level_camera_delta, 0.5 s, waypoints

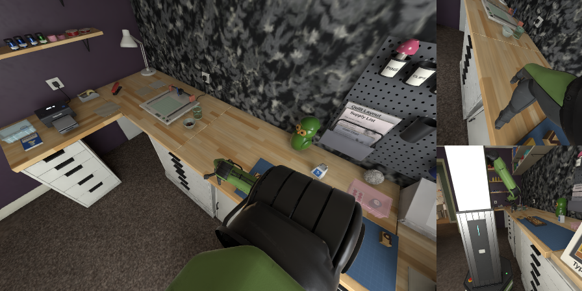R -1 757 438, 0 100 -1, -14 1 99, 66, tips 15 -10 124, 15 99 126, 6 43 75, -10 40 66. Base. Head -48 50. Camera 1582, 0 77 64, 100 0 0

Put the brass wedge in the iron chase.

R548481486496530500478t500516501i500486500m500500500r500500500
